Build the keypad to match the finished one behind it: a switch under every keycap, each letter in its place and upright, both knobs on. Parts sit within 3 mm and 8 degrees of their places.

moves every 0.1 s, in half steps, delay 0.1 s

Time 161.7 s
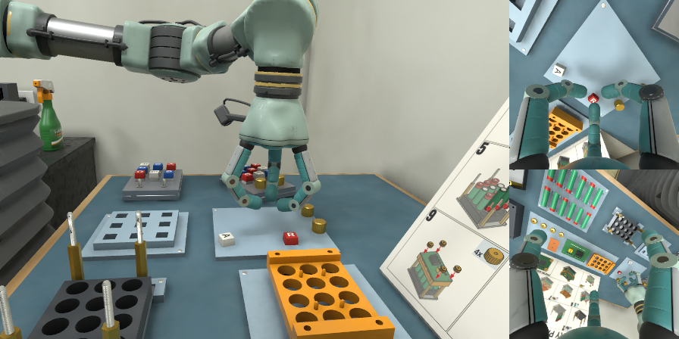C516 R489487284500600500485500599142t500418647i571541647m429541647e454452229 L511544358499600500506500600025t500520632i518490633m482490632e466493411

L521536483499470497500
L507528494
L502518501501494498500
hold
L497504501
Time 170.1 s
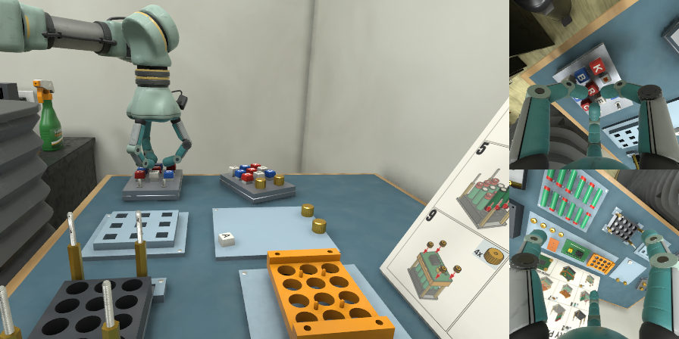C516 R488486284500600500485500599142t500418647i571541647m429541647e454452229 L457544406500600500599500514023t500520633i517491632m483491632e429485470

L569490396501484498500
L582494377501482498500
L588496365501480498500
L593498360500480500500
L593498360498480499500
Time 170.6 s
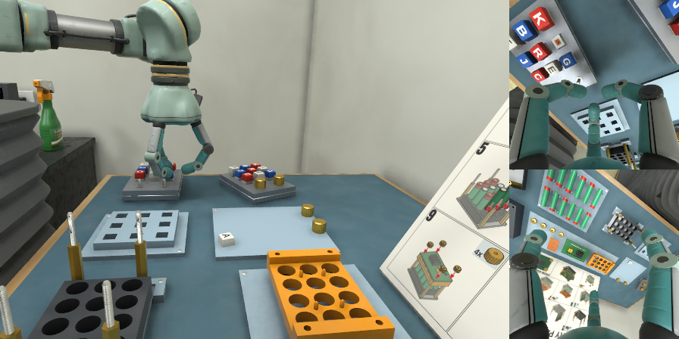C516 R489487284500600500485500599142t500418647i571541647m429541647e454452229 L471543386500600500597500524025t500520633i518490632m482490632e448485452

L591498364498480499500
L584502374499482497500
L575508387499484497500
L561520409499486497500
L545532433499488497500
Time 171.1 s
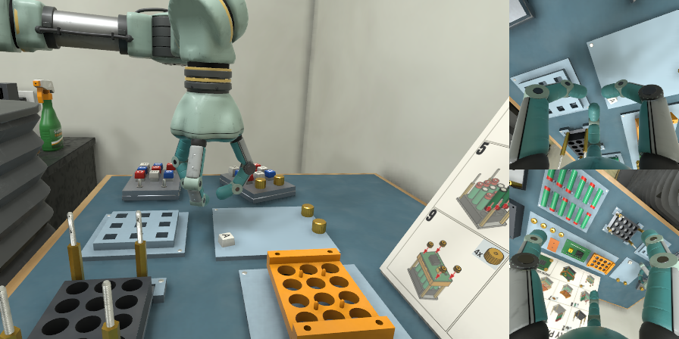C516 R489487284500600500485500599142t500418647i571541647m429541647e454452229 L489543360499600500593501537025t500520633i518490632m482490632e463486425

L525538461499490497500
L511536481
L503526495
L498516499
L497508501
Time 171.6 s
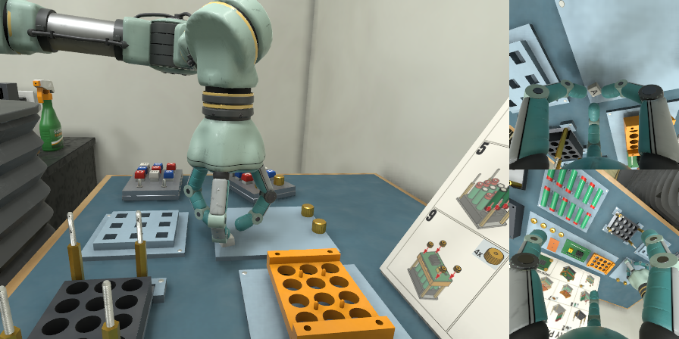C516 R489487284500600500485500599142t500418647i571541647m429541647e454452229 L495550351500600500590500543025t500520633i518490632m482490632e465490414

hold
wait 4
L496498503
hold
hold
L496496503
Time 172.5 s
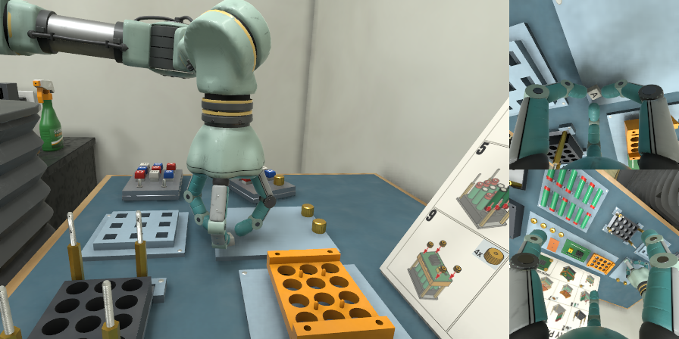C516 R489487284500600500485500599142t500418647i571541647m429541647e454452229 L495552351500600500590500543025t500520633i518490632m482490632e465491415

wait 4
L499502502t500494500i496502500m504502500
L497504501500498500500
Li496502500m504502500
Lt500496500i496502500m504503500
Lt500496500i498501500m502501500
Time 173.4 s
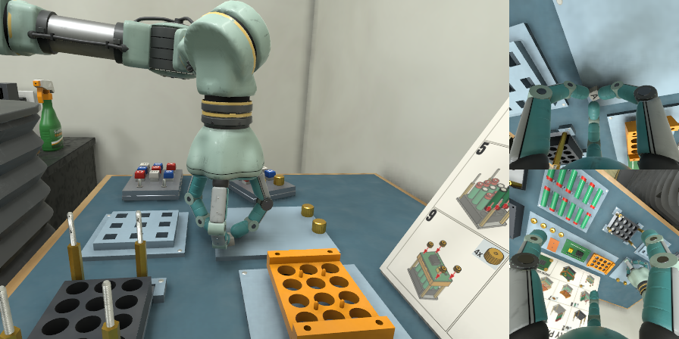C516 R489487284500600500485500599142t500418647i571541647m429541647e454452229 L495552351500600500590500543016t500515633i514492633m486492632e465492415

Lt500500499i498501499m502501499
Lt500498497i495503496m505503496
L497498501t500497496i494504495m506504495
L499492502t500497498i494503496
L499482502m506503496
L495466506500502500500
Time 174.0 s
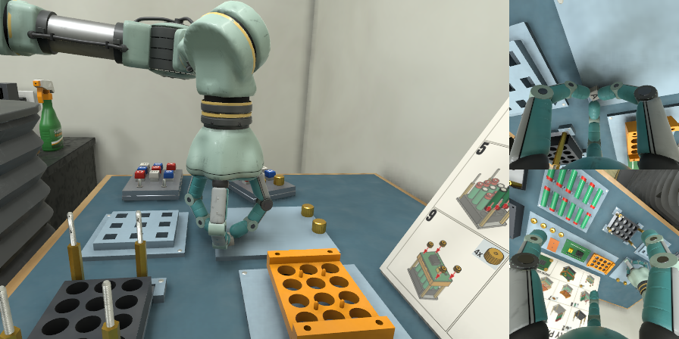C516 R489487284500600500485500599142t500418647i571541647m429541647e454452229 L495552351500600500590500543015t500515632i514493633m486492633e465492415

L490452515500504500500e498480513
L478448536500506500500e494474537
L465450559500508500500e484476561
L449464589500512500500
L435474613500514500500
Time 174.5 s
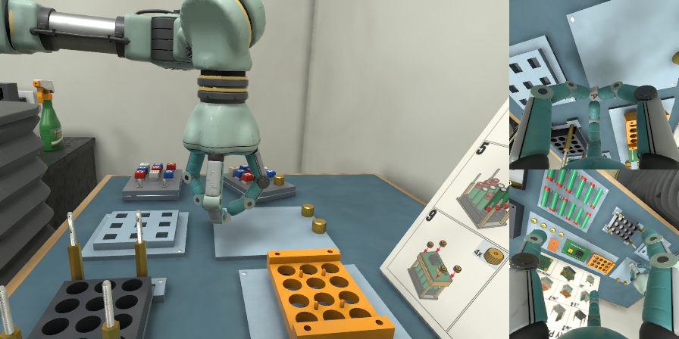C516 R489487284500600500485500599142t500418647i571541647m429541647e454453229 L493545355500600500591500541015t500515632i514493633m486492633e464487419

L424488632500516500500
L415496641499516502500
L414496645499516502500
L415496646501516503500
L422498636502516501500
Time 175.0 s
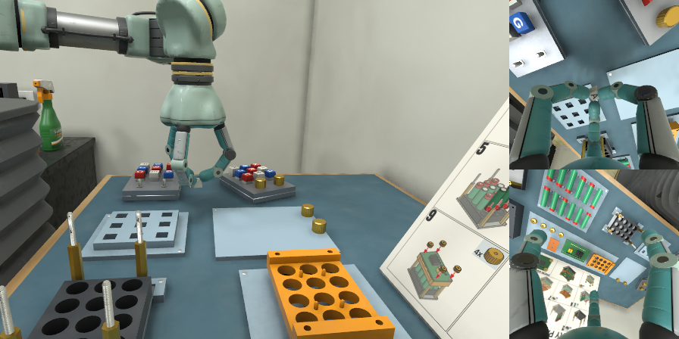C516 R489487284500600500485500599142t500418647i571541647m429541647e454452228 L479542379501600499595500531015t500515632i514493633m486492633e453485445

L428498623502516501500
L439500602500516500500
L449502584499514502500
L461504563501514503500
L474506545502512501500
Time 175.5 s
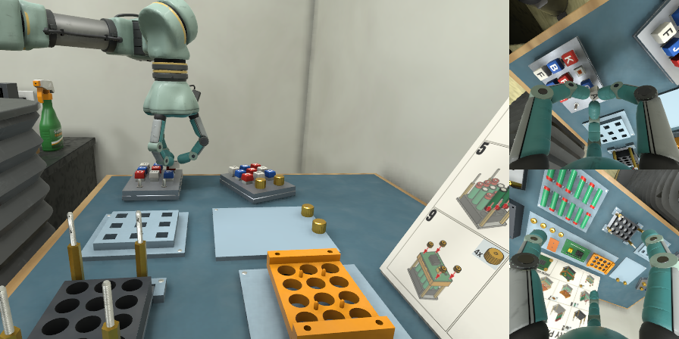C516 R488486284500600500485500599142t500418647i571541647m429541647e454452228 L466542403501600499598500521015t500515632i514492633m486492633e434484466

L483506527
L491506514
L496504505500502500500
L497502501
hold
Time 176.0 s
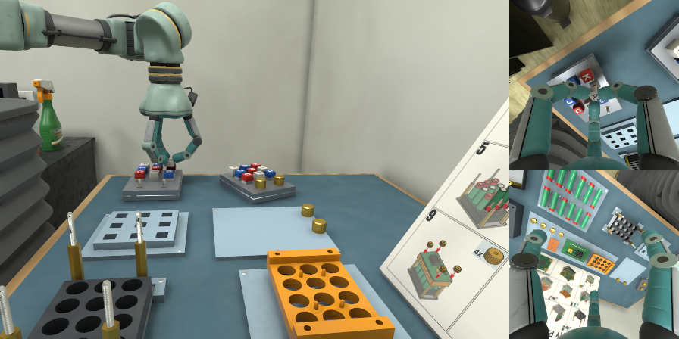C516 R489487284500600500485500599142t500418647i571541647m429541647e454452228 L462543409500600500599500516015t500515632i514492633m486492633e429484471

hold
hold
hold
hold
L499498497
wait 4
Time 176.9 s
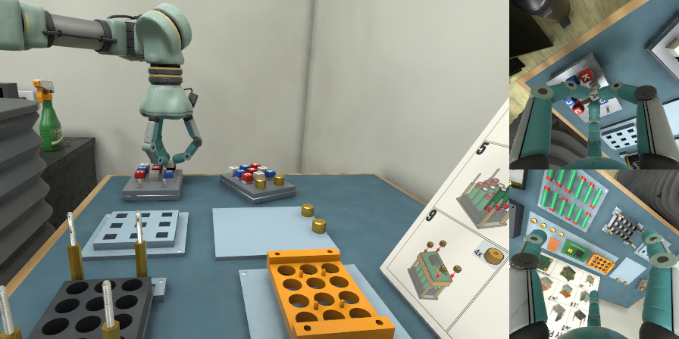C516 R489487284500600500485500599142t500418647i571541647m429541647e454452228 L462544409500600500599500515015t500515632i514492633m486492633e429484471

L500504500
L500510500
L500514500t500497499i494503496m507502496
L500512500
L498510499
L497508501
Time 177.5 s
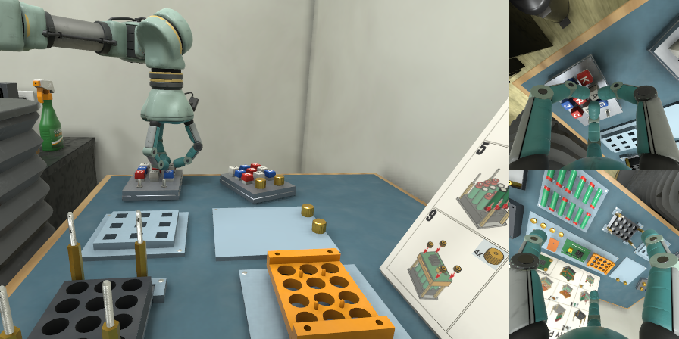C516 R489487284500600500485500599142t500418647i571541647m429541647e454452228 L463546409500600500599500515015t500515633i514492633m486492633e429485470

hold
hold
hold
L498496499
L498492499
L498488499
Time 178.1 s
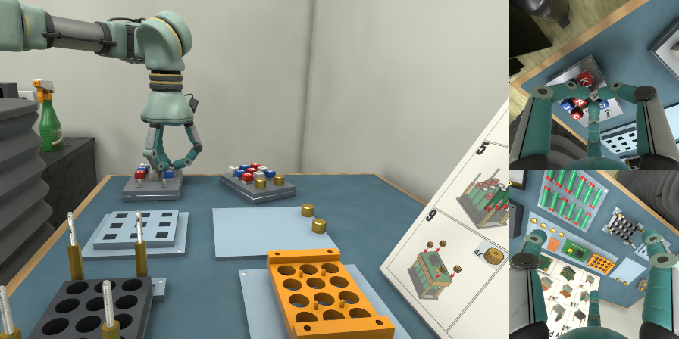C516 R488486284500600500485500599142t500418647i571541647m429541647e454452228 L463546409500600500599500515015t500515633i514492633m486492633e429486471

L498482499
L498482499
L498484499
L497488501
hold
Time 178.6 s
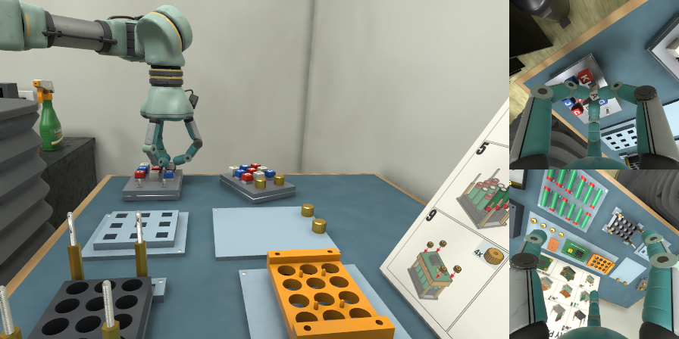C516 R488487284500600500485500599142t500418647i571541647m429541647e454452228 L463544409500600500599500515015t500515633i514493633m486492633e429484470

L497494501
hold
hold
hold
L498504499500494500500
L496508498500488500500
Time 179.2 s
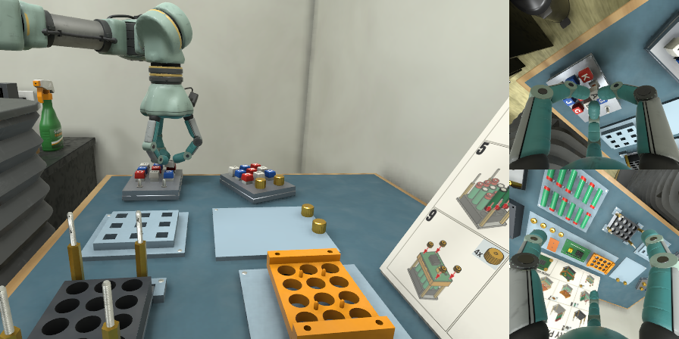C516 R489486284500600500485500599142t500418647i571541647m429541647e454452228 L462543409500600500599500515015t500515633i514493633m486492633e429484471

L496514498
L496514498
L498512499
L498510499
hold
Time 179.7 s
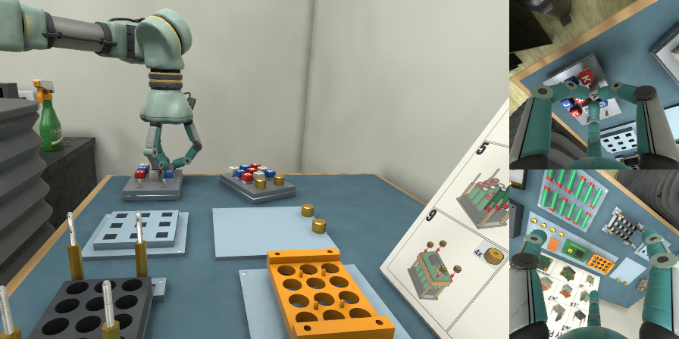C516 R489487284500600500485500599142t500418647i571541647m429541647e454452228 L462546408500600500598500520015t500515633i514493633m486492633e429486470

L498500499
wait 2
L498494499
L498490499
L498486499
L498482499
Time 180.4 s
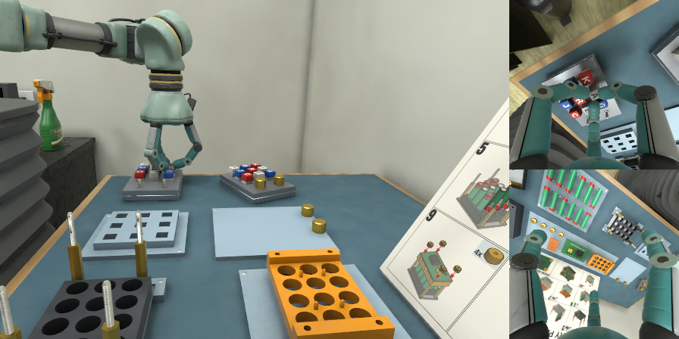C516 R489487284500600500485500599142t500418647i571541647m429541647e454452228 L462546409500600500598500520015t500515633i514493633m486492633e429486470

L498482499
L497484501
hold
L497492501
hold
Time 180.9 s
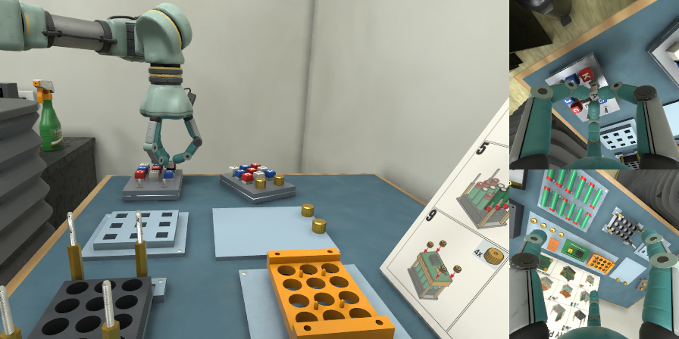C516 R489486284500600500485500599142t500418647i571541647m429541647e454452228 L462543409500600500598500520015t500515633i514493633m486492633e429484470

hold
hold
L498504499500498500500
L498508499
L496514498
L496516498
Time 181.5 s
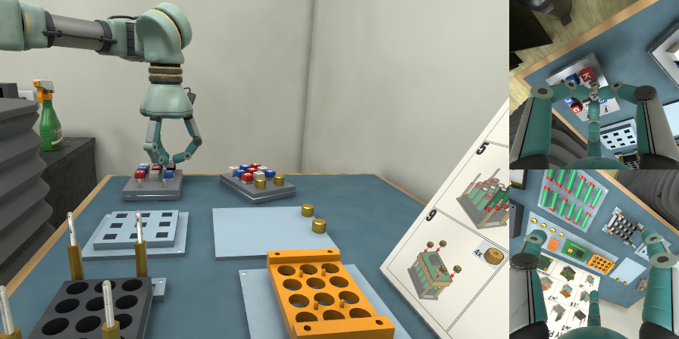C516 R489486284500600500485500599142t500418647i571541647m429541647e454452228 L462544408500600500598500521015t500515633i514493633m486492633e429485470

L496514498
L497512501
L497504501
hold
Lt500497498i493502496m506502496
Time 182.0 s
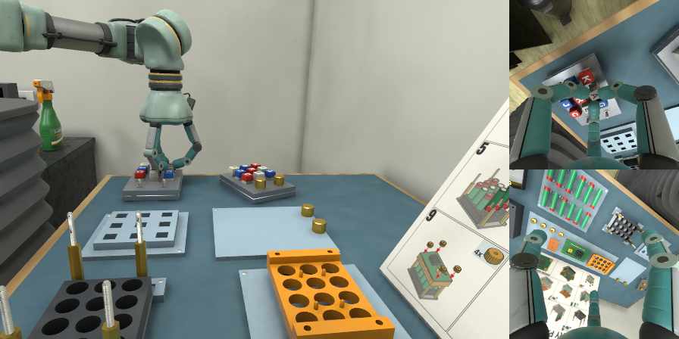C516 R488486284500600500485500599142t500418647i571541647m429541647e454452228 L462546408500600500598500521015t500515633i514492633m486492633e429486470

hold
hold
L498496499
L497492501500502500500
L499492502500506500500
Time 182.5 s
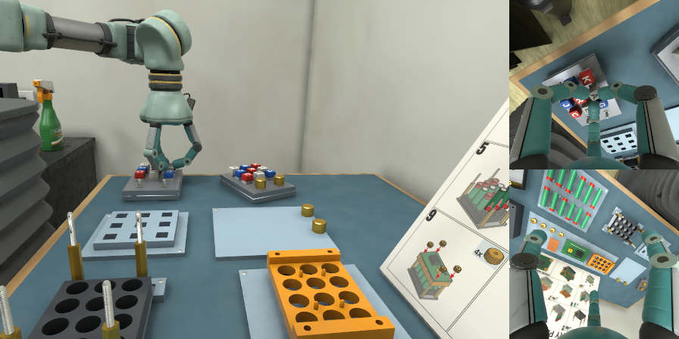C516 R489487284500600500485500599142t500418647i571541647m429541647e454452228 L462546408500600500598500521015t500514632i514492633m486492633e429486470

L501494503500510500500
L501500503
L499504502
L497506501
L497506501
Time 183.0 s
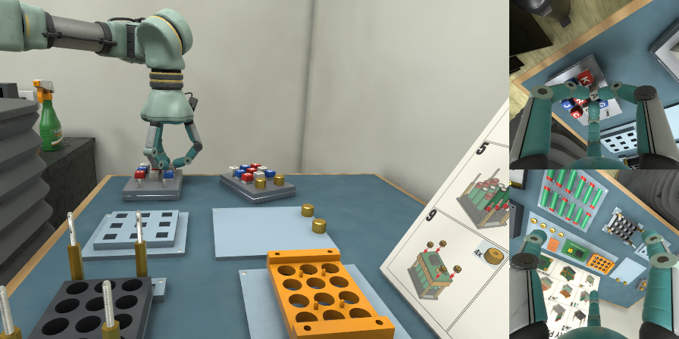C516 R488486284500600500485500599142t500418647i571541647m429541647e454452228 L462546409500600500599500517015t500514633i514492633m486492633e429486470

hold
hold
hold
L499498502
hold
hold
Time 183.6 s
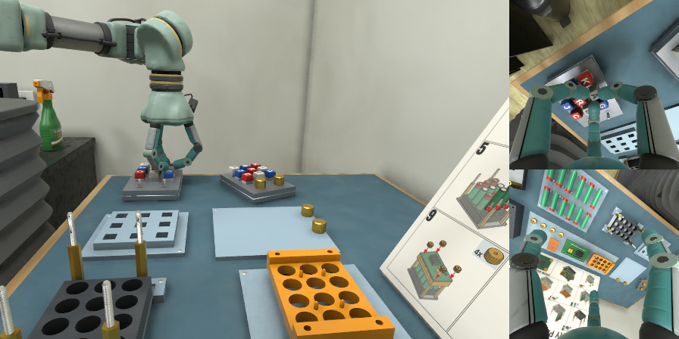C516 R488487284500600500485500599142t500418647i571541647m429541647e454452228 L462547409500600500599500517015t500514633i514492632m486492632e429486471

L497500501
L497502501
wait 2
L497500501t500498499i495502497m505501497
L497498501t500499499i498501499m502501499
L497490501t500501500i501500500m499500500
L503484499t500502500i502499500m498499500
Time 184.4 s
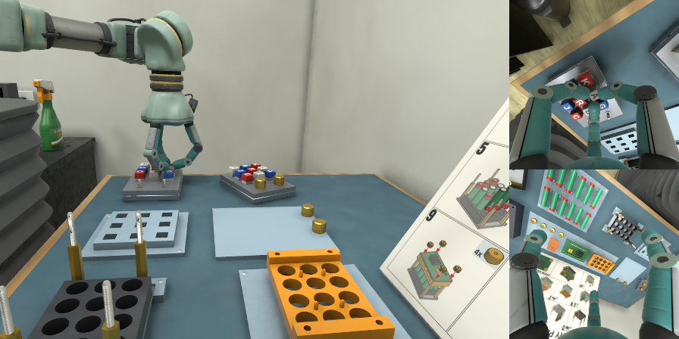C516 R488487284500600500485500599142t500418647i571541647m429541647e454452228 L462547409500600500599500517015t500515633i514492632m486492632e429486471

L518478491500498500500t500504500i503498500m497498500
L536478480500496500500t500506500i504497500m496497500
L563482466500492500500
L588488453501490498500
L612492440501488498500
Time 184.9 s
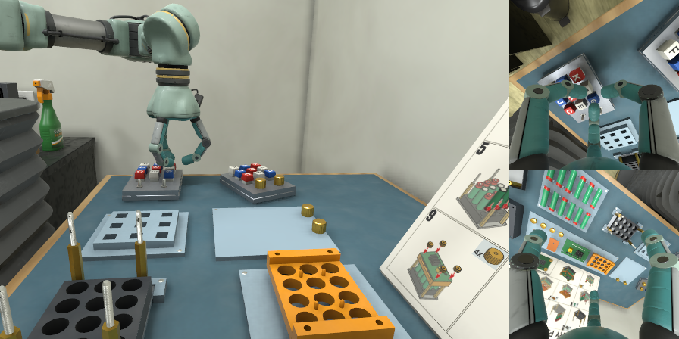C516 R488486284500600500485500599142t500418647i571541647m429541647e454452228 L467544407499600500598501519025t500520633i517490632m482490632e433484468

L633496430501486498500
L644498424498484499500
L649498420498484499500
L649498420499484497500
L646498421501484498500
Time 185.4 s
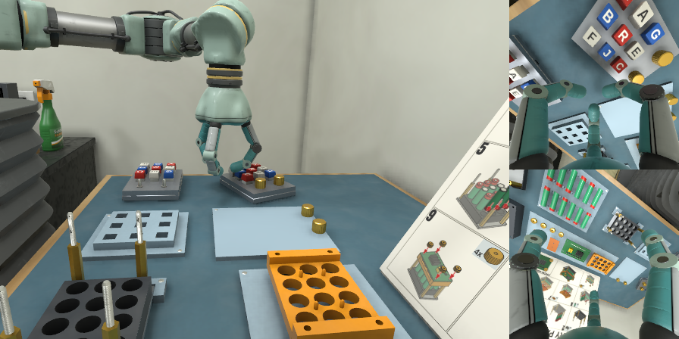C516 R489487284500600500485500599142t500418647i571541647m429541647e454452228 L496543392499600500596501529027t500521633i518489632m482489632e453483444

L635500429501486498500
L623504437501486498500
L600514448500488496500
L577522459500490496500
L548530474
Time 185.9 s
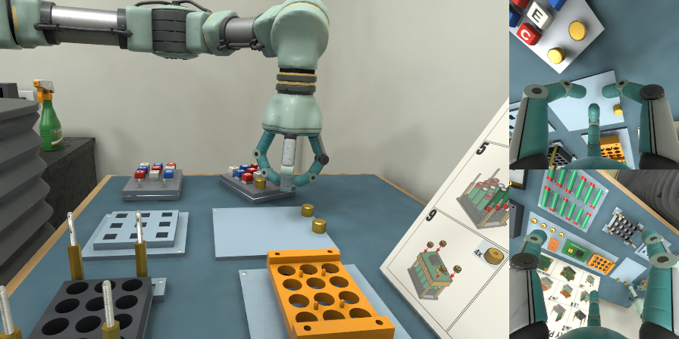C516 R489487284500600500485500599142t500418647i571541647m429541647e454452228 L519544379499600500593501537027t500521633i518489632m482489632e463483422

L524530487501496498500
L509526495
L500518500
hold
L496504503
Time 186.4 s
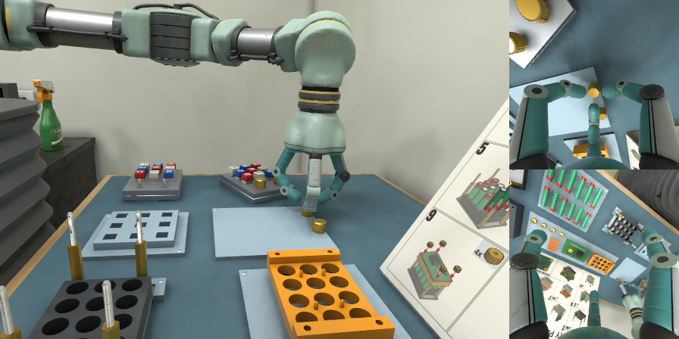C516 R489487284500600500485500599142t500418647i571541647m429541647e454452228 L526550376499600500592500540027t500521633i518489632m482489632e466486413

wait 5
L496496503
hold
hold
L495502502t500494500i496502500m504502500
L495508502
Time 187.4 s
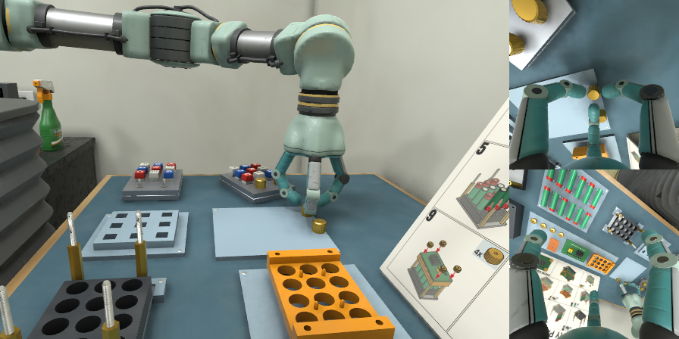C516 R489487284500600500485500599142t500418647i571541647m429541647e454452228 L526551376500600500592500540027t500521633i518489632m482489632e466487413

Li496502500m504502500
L496502500t500496500i496503500m504503500
Lt500496500i496503500m504503500
L496496500t500501499i499501499m501501499
Lt500499498i497502497m503502497
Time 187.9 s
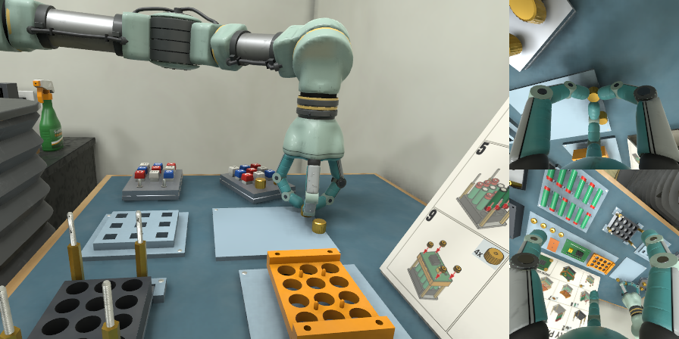C516 R489487284500600500485500599142t500418647i571541647m429541647e454452228 L526552376500600500592500540015t500515633i514492633m486492633e466487413

Lt500497497i495503496m505503496
L497490501t500497498i495502497m504502497
L495480502t500498499i497501499m503501499
L488462503
L475452506
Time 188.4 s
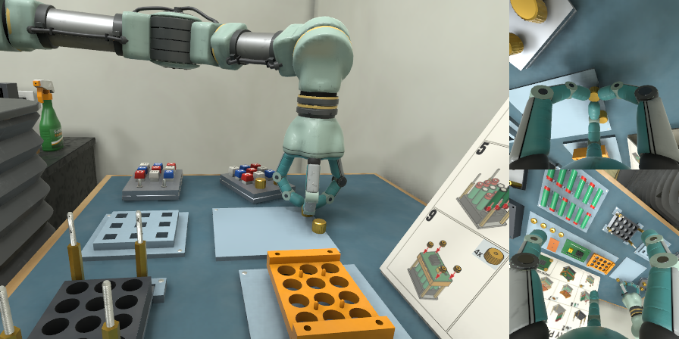C516 R489487284500600500485500599142t500418647i571541647m429541647e454452228 L526551376500600500592500540014t500515632i513493632m487492632e466487413

L449448514m503502498
L417454521
L383466528e466496610
L355478535t500498499i497502498
L338490538t500497499m503503498
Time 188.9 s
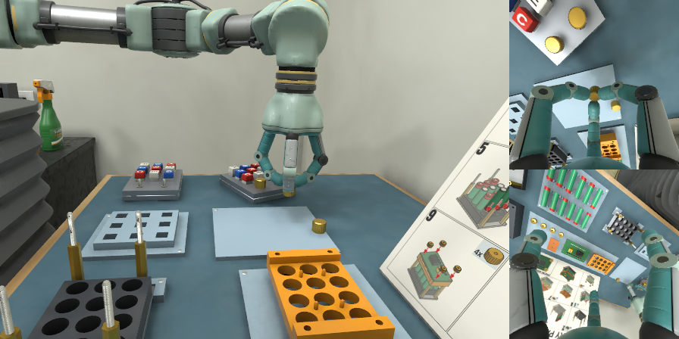C516 R489487284500600500485500599142t500418647i571541647m429541647e454452228 L515542378500600500592499540014t500515632i513492632m487492632e462482426

L329496539t500497498i496502497m504503497
L327498538
L327498538
L335498535
L348500532
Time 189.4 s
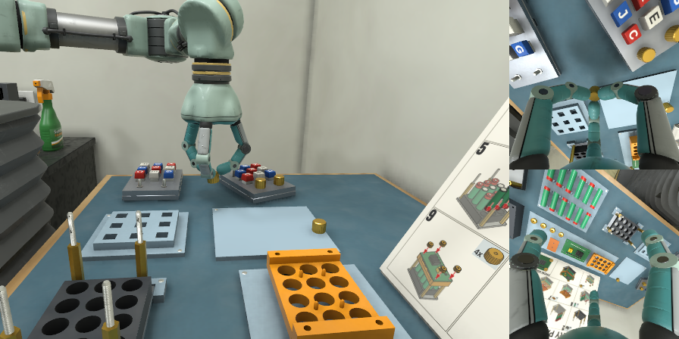C516 R488486284500600500485500599142t500418647i571541647m429541647e454452228 L483541385501600500592499540014t500515632i512492632m487492632e451485448

L369502529
L391502524
L419502517
L441504512
L463506507t500498499i498502499m503503498
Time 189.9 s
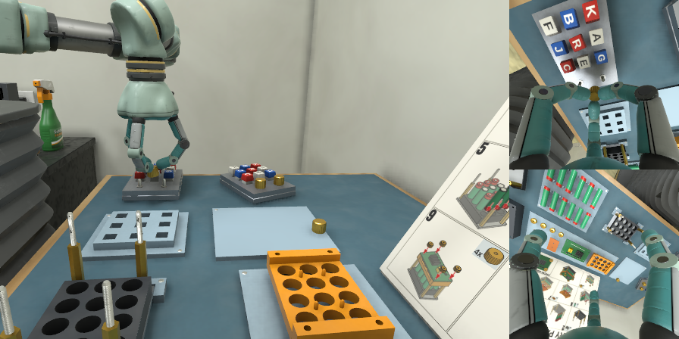C516 R488486284500600500485500599142t500418647i571541647m429541647e454452229 L458542391501600500592499540014t500515632i512492632m487492632e442487459

L479506503
L488504501
L493502501
hold
L497500501
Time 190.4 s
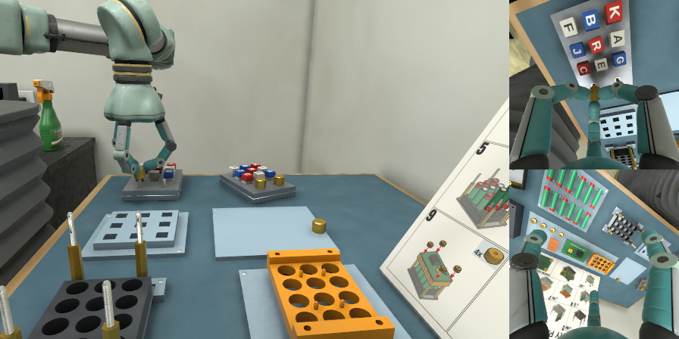C516 R489487284500600500485500599142t500418647i571541647m429541647e454452229 L454543392500600500592500540014t500515632i512493632m487493632e441488460

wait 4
L500498500
hold
hold
hold
L496504500t500497498i498503498
L494510499498498499500t500496497i497504497m505504496
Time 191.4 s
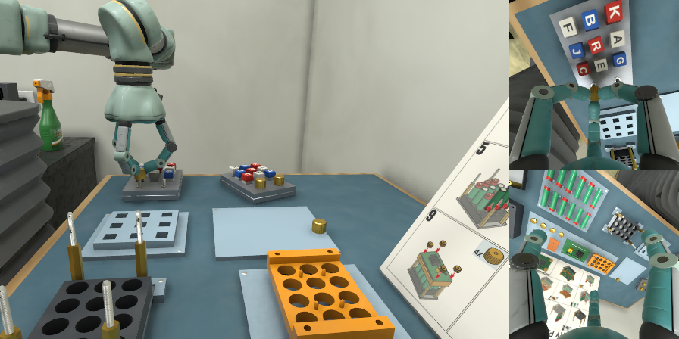C516 R489487284500600500485500599142t500418647i571541647m429541647e454452229 L454543392500600500592500540014t500515632i512493632m487493632e441489460

L493516501i496504497
L495516502i496503497
L497516501t500495497
L500516500
L498512499
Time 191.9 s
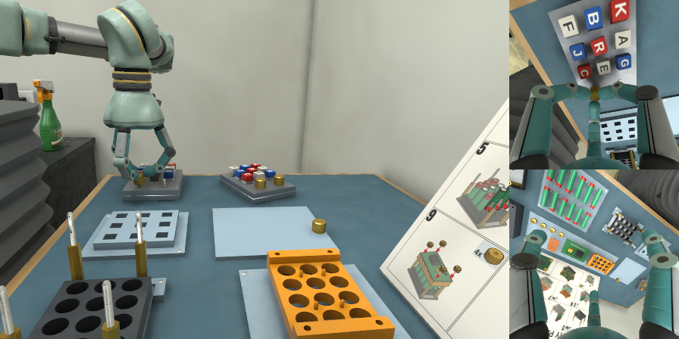C516 R489487284500600500485500599142t500418647i571541647m429541647e454452229 L453546392500600500591500541014t500515632i513493632m487493632e440491461

L498510499i495503497m505504496
Lt500494497i494504497m506505496
Lt500493496m507505496
L498502499
L498498499
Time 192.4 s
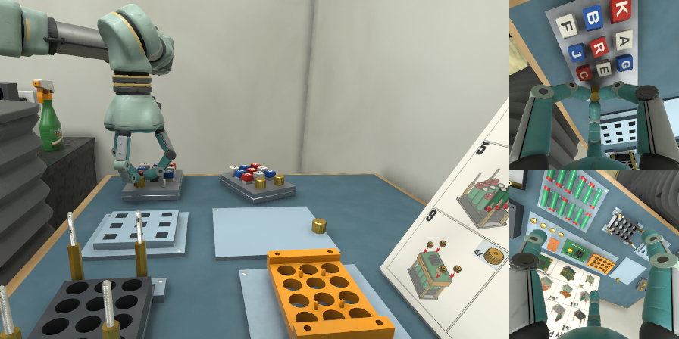C516 R488487284500600500485500599142t500418647i571541647m429541647e454452229 L453547392500600500591500541014t500516633i513494631m487493631e440491461

L498496499
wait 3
L498496499t500496497i497502498m504503497
L498494499t500500499i499500500m501500500
L498488499t500502500i501499500m499499500
L501480498t500503500i503498500m497498500
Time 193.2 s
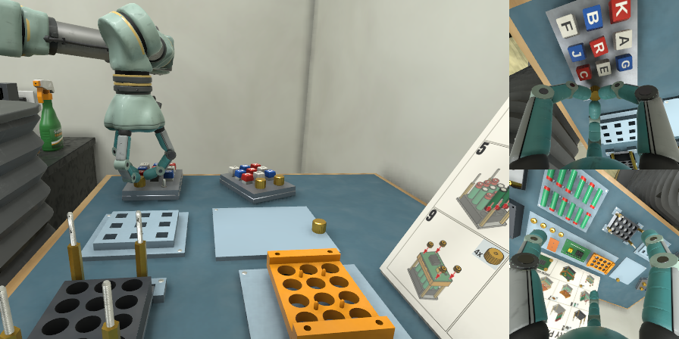C516 R489487284500600500485500599142t500418647i571541647m429541647e454452229 L453547392500600499591500541014t500516633i513494632m487493632e440491461

L517478492t500505501i504498500m496498500
L535478486t500504500i504497500m496497500
L562484476i503498501
L584486467i502498501m498498501
L609492456
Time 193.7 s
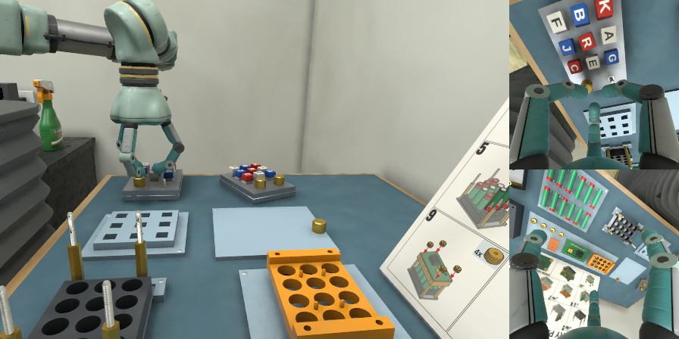C516 R488486284500600500485500599142t500418647i571541647m429541647e454452229 L458544390500600499591500541024t500521633i517491632m483490632e443489458

L629494448
L645496442
L651496439
L653498438501500498500
L655498439
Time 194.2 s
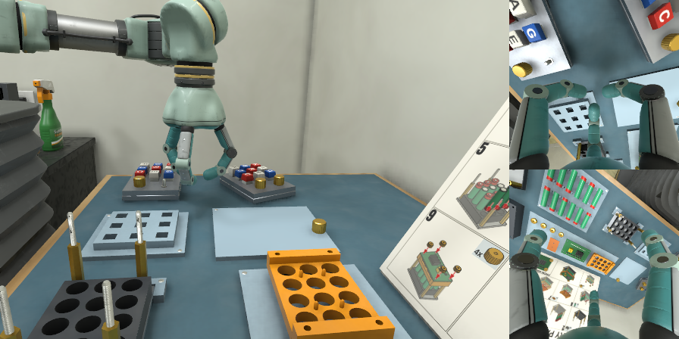C516 R489487284500600500485500599142t500418647i571541647m429541647e454452229 L483543380499600500591501541026t500521633i518490633m482490633e454486444

L653498439
L649498442
L636500447
L620506453
L595516463
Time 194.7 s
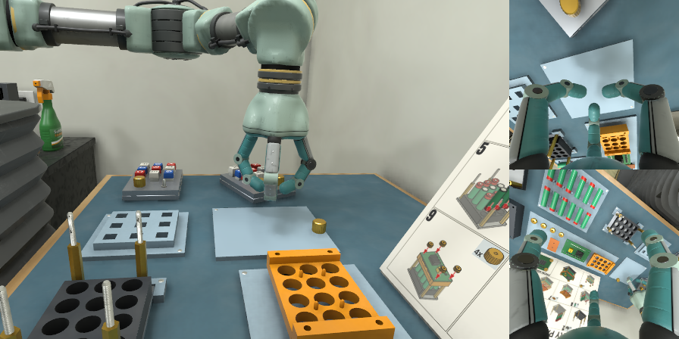C516 R489487284500600500485500599142t500418647i571541647m429541647e454452229 L516543367499600500591501541026t500521633i518490633m482490633e466483413

L571526472
L543530485
L520532494
L507524499
L499516502
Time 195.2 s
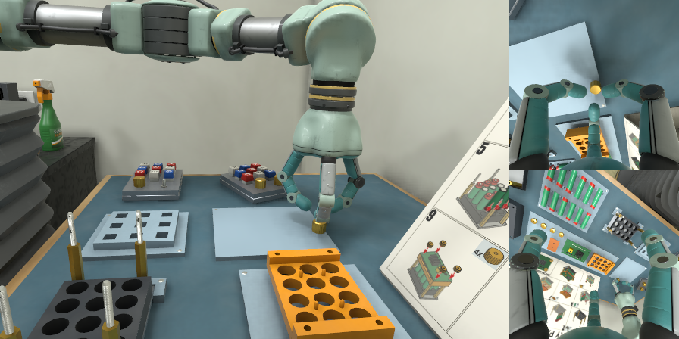C516 R489487284500600500485500599142t500418647i571541647m429541647e454452229 L528548362499600500591501541026t500521633i518490633m482490633e467485399

L497508501
hold
L496500503
hold
L496498503
